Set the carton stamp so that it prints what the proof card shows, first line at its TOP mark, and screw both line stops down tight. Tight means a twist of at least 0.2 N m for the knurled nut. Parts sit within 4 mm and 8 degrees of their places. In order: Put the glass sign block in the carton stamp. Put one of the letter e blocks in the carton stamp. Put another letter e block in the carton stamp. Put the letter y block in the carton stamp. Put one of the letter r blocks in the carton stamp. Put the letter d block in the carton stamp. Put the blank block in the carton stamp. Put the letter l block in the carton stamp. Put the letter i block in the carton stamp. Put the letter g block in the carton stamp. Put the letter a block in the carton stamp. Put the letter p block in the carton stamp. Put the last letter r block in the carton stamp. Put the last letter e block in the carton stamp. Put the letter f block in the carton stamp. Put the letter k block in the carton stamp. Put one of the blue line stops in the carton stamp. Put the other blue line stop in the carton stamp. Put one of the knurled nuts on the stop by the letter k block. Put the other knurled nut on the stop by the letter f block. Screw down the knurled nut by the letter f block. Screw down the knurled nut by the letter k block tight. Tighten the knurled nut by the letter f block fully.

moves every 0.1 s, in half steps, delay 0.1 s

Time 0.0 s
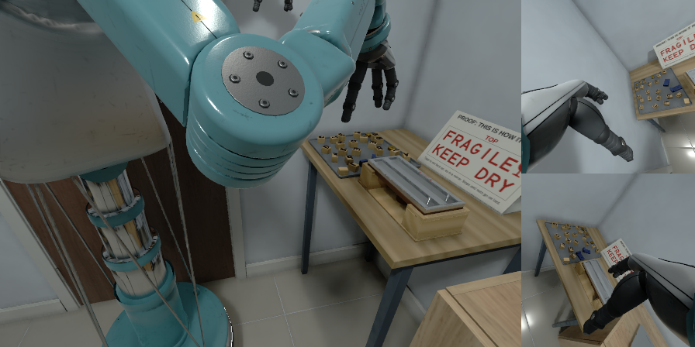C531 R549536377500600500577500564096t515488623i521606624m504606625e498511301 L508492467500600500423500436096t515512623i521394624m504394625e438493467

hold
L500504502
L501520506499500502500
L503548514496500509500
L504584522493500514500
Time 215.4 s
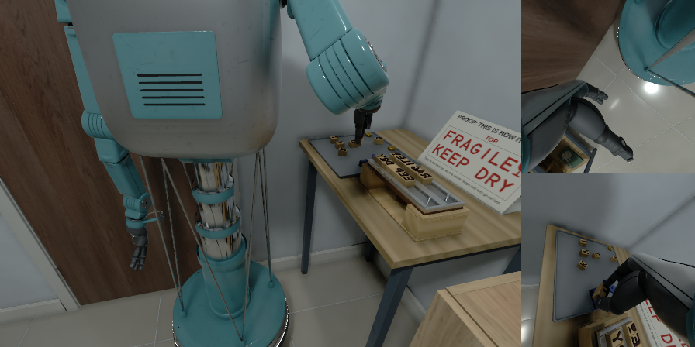C531 R573577437499600501553500585013t515527624i515565625m507545563e531515354 L391674402497557418525421444096t515512623i521394624m504394625e397555420

R541492426498534499500e443490494 Le500500502
R542498423500534500500e444496498
R542500423500534500500
R542500421500534500500e463498501
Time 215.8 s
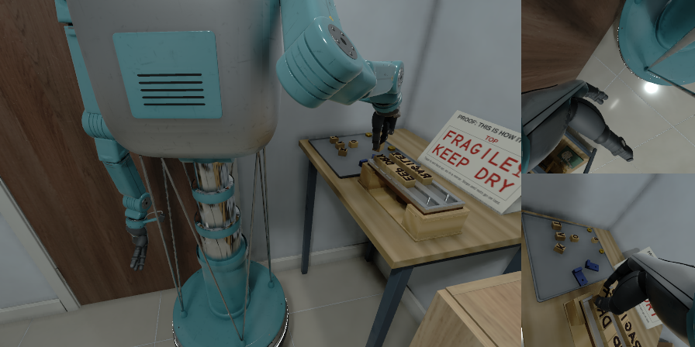C531 R582576421499600501573500569013t515527624i515565625m507545563e520511351 L391674402497557418525421444096t515512623i521394624m504394625e397555420

R544500423500534498500 Le500500502
R545500426498534499500
R544500429498534500500
R544500429500534500500
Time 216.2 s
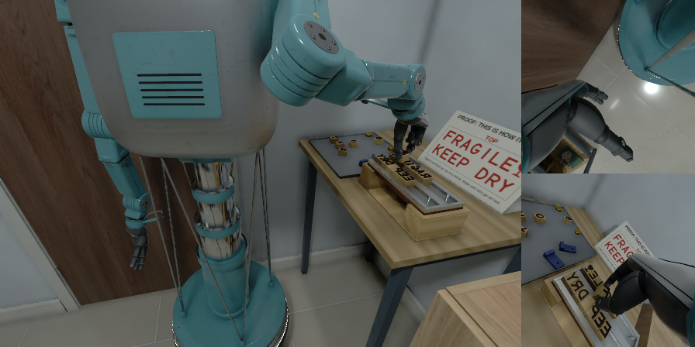C531 R592576405499600500587501549013t515527624i515565625m507545563e515510351 L391674401497557418525421444096t515512623i521394624m504394625e397555420

R541498427500534498500
R534498433498532499500e500498500
R528502441498526500500 Le500500500
R521510462498518500500
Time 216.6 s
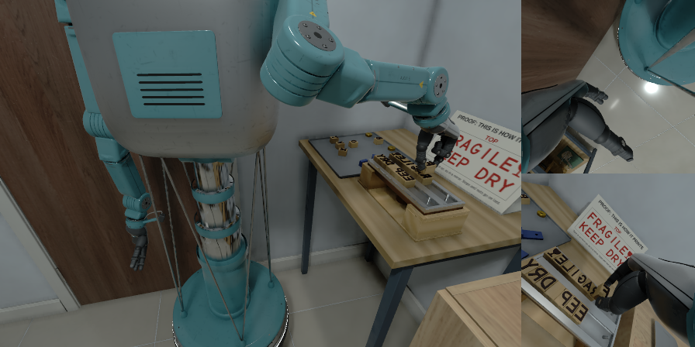C531 R600575391499600500596501526013t515527624i515565625m507545563e514510352 L391674402497557418525421444096t515512623i521394624m504394625e398555421

R510518483500510498500e505508503
R504522499500504498500
R499522504e507506502
R500522508
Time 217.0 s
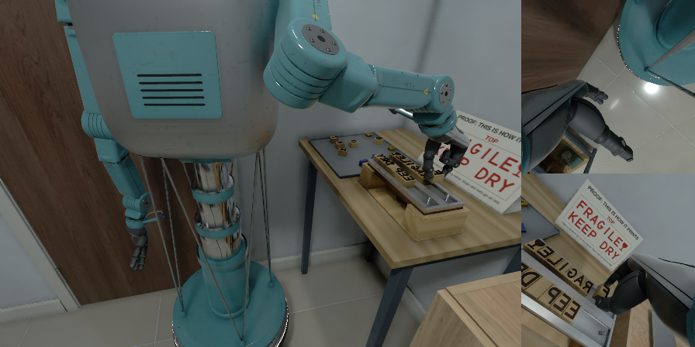C531 R602579387500600500598500520013t515527624i515565625m507545563e515511352 L391674402497557418525421444096t515512623i521394624m504394625e397555419

R500518506e508502500
R500510506 Le501498504
hold
hold
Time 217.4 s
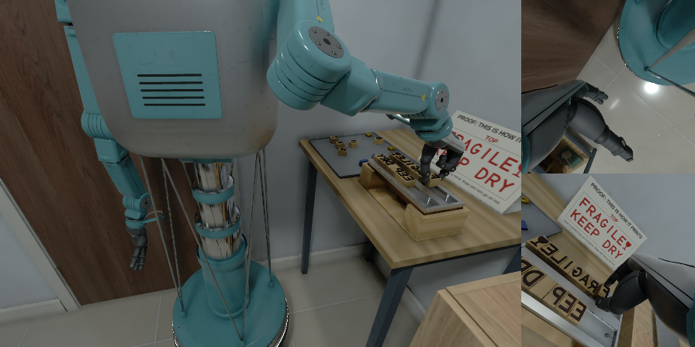C531 R602582388500600500598500520013t515527624i515565625m507545563e517512352 L391674402497557418525421444096t515512623i521394624m504394625e397555419

hold
R501500498500498500500
R501500498500496500500
R501504498e509490496
R500508500
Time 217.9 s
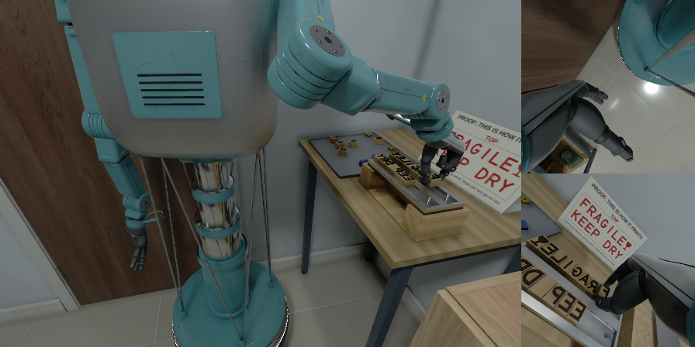C531 R602582388500600500598500521013t515527624i515565625m507545563e517511352 L391674401497557418525421444096t515512623i521394624m504394625e397555420

R500510500
R500510502e506500499
Le499500494
hold
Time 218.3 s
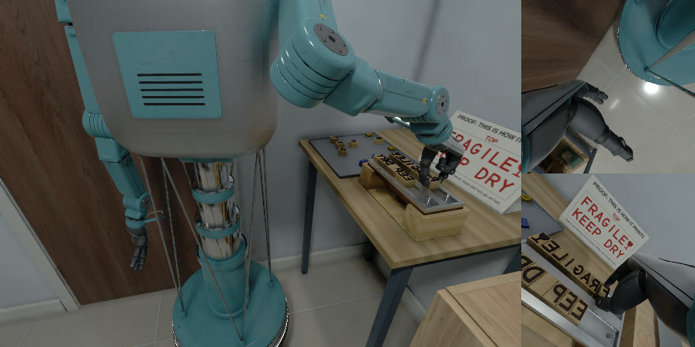C531 R602584388500600500598500522013t515527624i515565625m507545563e518511351 L391674402497557418525421444096t515512623i521394624m504394625e397555420

R500500502
R499500504
R499500502
hold
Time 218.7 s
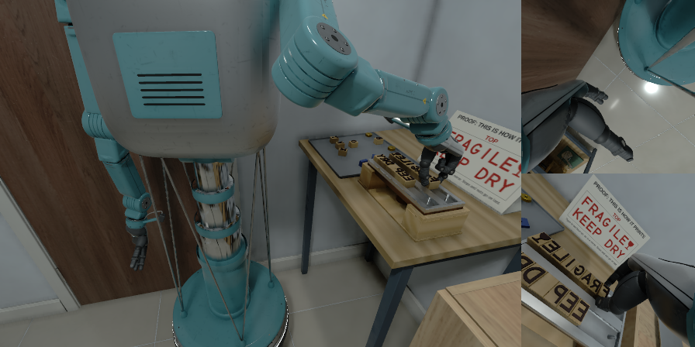C531 R602584389500600500598500522013t515527624i515565625m507545563e519511351 L391674401497557418525421444096t515512623i521394624m504394625e397555420

hold
Rt501507499i501494499
Rt499500500i500499500
Rt500499500i500501500
Rt500498500i500501500
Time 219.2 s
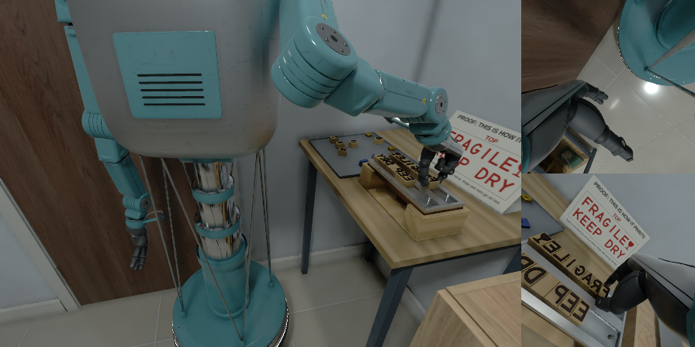C531 R602584389500600500598500522014t515526624i515566626m507545563e518511351 L391674402497557418525421444096t515512623i521394624m504394625e397555420

Rt500498500i500502500
Rt500498500i500503500
Rt500497500i500503500
Rt500498500i500503500m500499504
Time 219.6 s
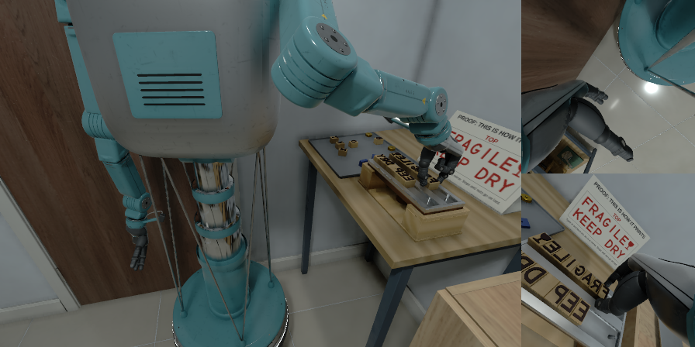C531 R602584389500600500598500522018t514524624i515568626m507545563e518511351 L391674402497557418525421444096t515512623i521394624m504394625e397555420

Rm500499506
Rt501500500i500502500
Rm499500506
Rm499500506
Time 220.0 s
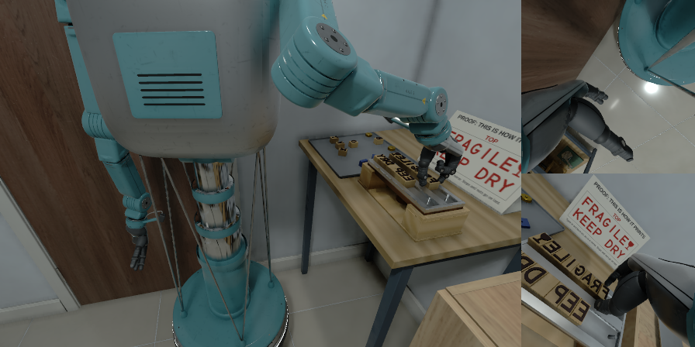C531 R602584389500600500598500522020t515522624i515571626m507544568e518511351 L391674402497557418525421444096t515512623i521394624m504394625e397555420

Rm499500502
Rm500500502
Rm500500502
Rm500500502
hold
R500496500
R500486500
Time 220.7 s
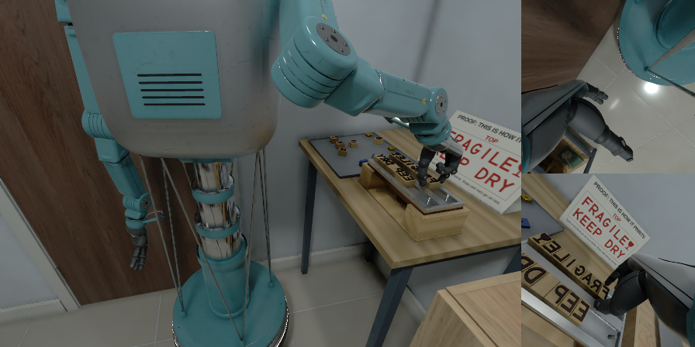C531 R602584389500600500598500522020t515522624i515572626m506543574e518511351 L391674402497557418525421444096t515512623i521394624m504394625e397555420

R500476500e494496500
R500470500e488500501
R498468507
R496466516500502500500
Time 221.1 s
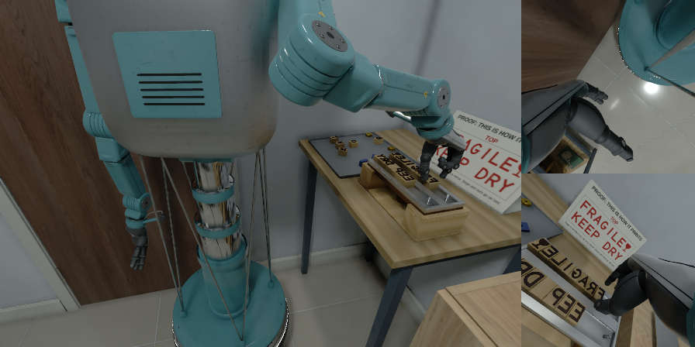C531 R602580389500600500598500522020t515522624i515572626m506543574e517510351 L391674402497557418525421444096t515512623i521394624m504394625e397555421

R496472517
R499486511500502500500
hold
hold
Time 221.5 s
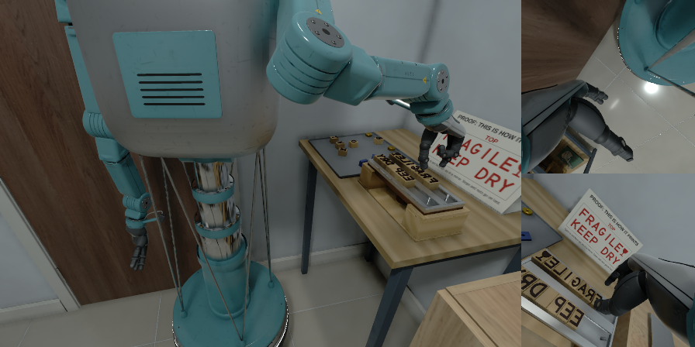C531 R601574392500600500598500520020t515522624i515572626m506543574e516509351 L391674402497557418525421444096t515512623i521394624m504394625e397555421

hold
R491502535500506500500t500495500i500504500e505514505
R479502571500510500500e517522508
R475502589500512500500t500496500e531524509
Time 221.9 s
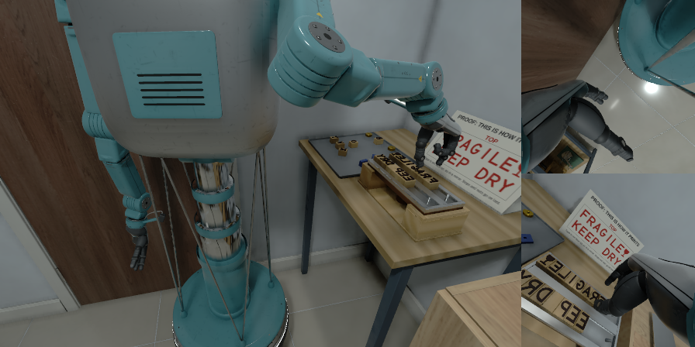C531 R600575397500600500598500518023t515521624i515574626m506543574e517510351 L391674401497557418525421444096t515512623i521394624m504394625e397555420

R474502591500514500500e537536515
R474502591500514500500 Le500500502
R475500589500514500500e527568543
R475502589500512500500e535566547 Le501498504
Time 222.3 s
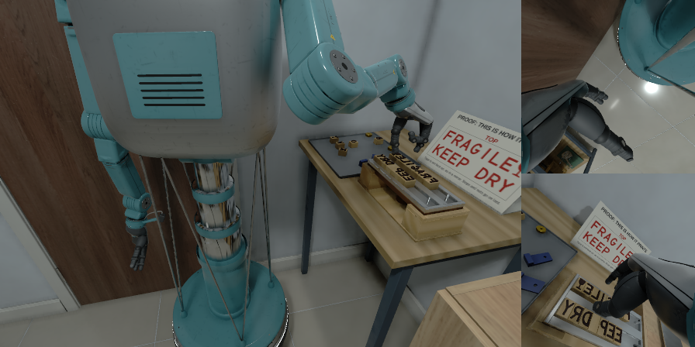C531 R594575416500600500600500508026t515518624i515576626m506543574e523519355 L391674401497557418525421444096t515512623i521394624m504394625e397555419

R475504589500512500500
R473506587500514502500e546564560
R471510588500516502500e568546557
R466520585500520500500e562544565
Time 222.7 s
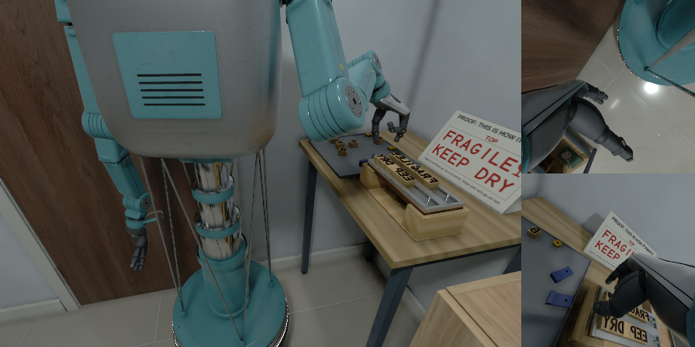C531 R589576434500600500600500497026t515518624i515576626m506543574e531533367 L391674401497557418525421444096t515512623i521394624m504394625e397555420

R464530577500524500500
R461538574500528500500e508558589
R458544571500528500500e510548586
R458544569500528500500
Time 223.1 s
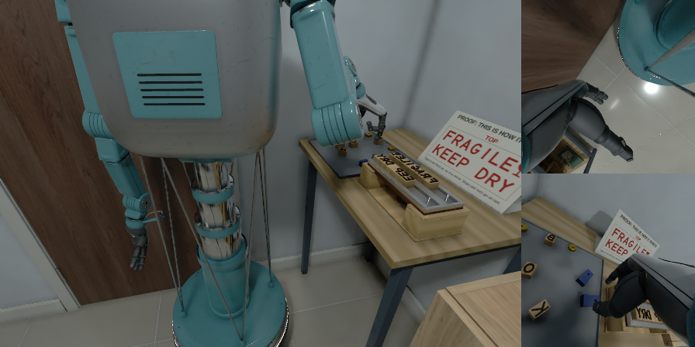C531 R581583451501600500598499479026t515518624i515576626m506543574e538544383 L391674402497557418525421444096t515512623i521394624m504394625e397555420

R458544569500530502500
R460540562500526502500e474532585
R468538552500522500500
R481534532500514500500
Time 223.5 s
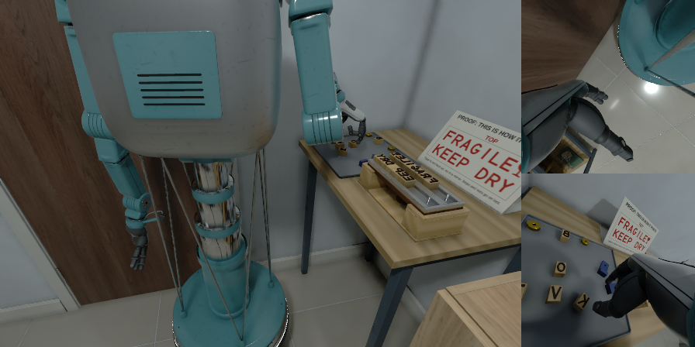C531 R572592465500600500591500460027t515518624i515576626m506543574e535553402 L391674402497557418525421444096t515512623i521394624m504394625e397555420

R491530515
R499518504
hold
hold
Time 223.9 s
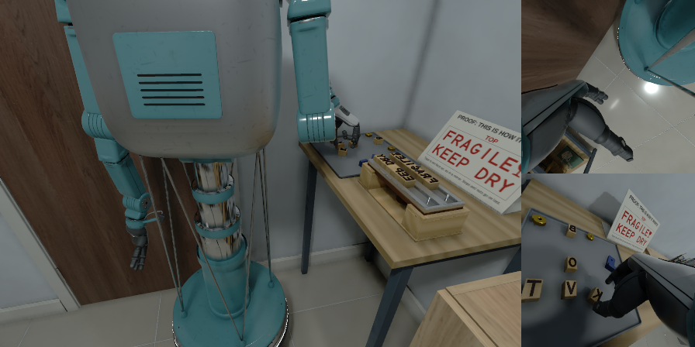C531 R571597468500600500590500456027t515518624i515576626m506543574e533554408 L391674401497557418525421444096t515512623i521394624m504394625e397555420

hold
R500506498
R500514498
R500518500
R500520500
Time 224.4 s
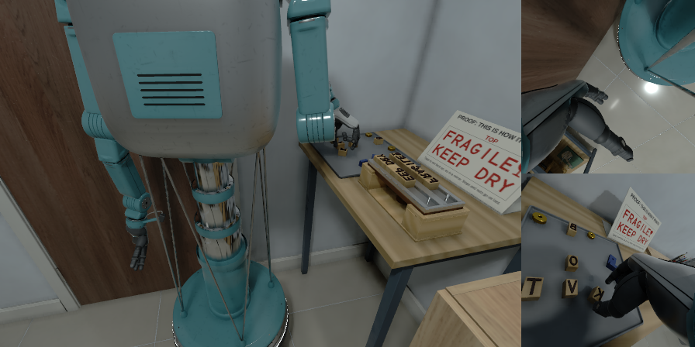C531 R570599468500600500590500456027t515518624i515576626m506543574e532554407 L391674402497557418525421444096t515512623i521394624m504394625e397555420

R500518500
R500514500
R500510500
R500506500
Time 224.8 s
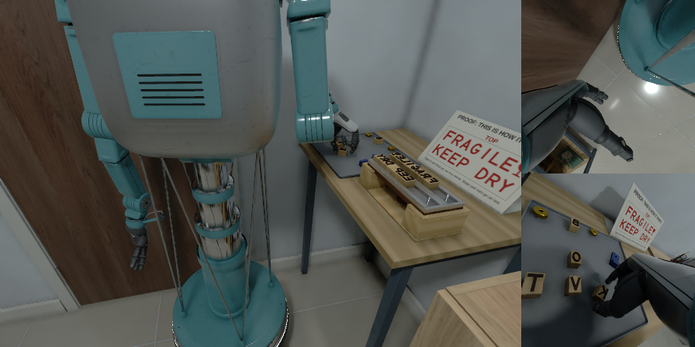C531 R570602468500600500590500456027t515518624i515576626m506543574e532554407 L391674402497557418525421444096t515512623i521394624m504394625e397555420

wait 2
Rt500504500i500496500
Rt500506500i500494500
Ri500494500
Rt500504500i500493500
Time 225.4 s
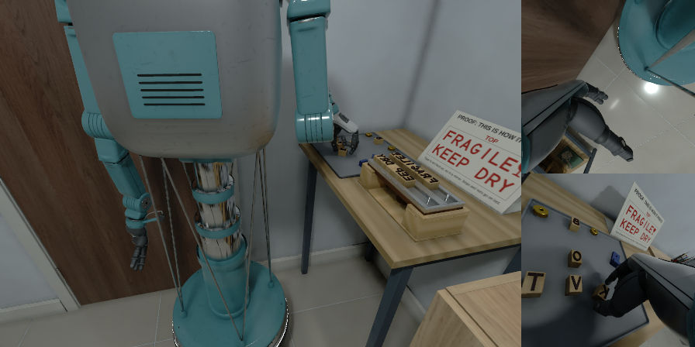C531 R570603468500600500590500456022t515521624i515573626m506543574e531554407 L391674402497557418525421444096t515512623i521394624m504394625e397555420

Rt500504500i500493500
Ri500493500
Rt500504500i500493500
Rt500502500i500496499
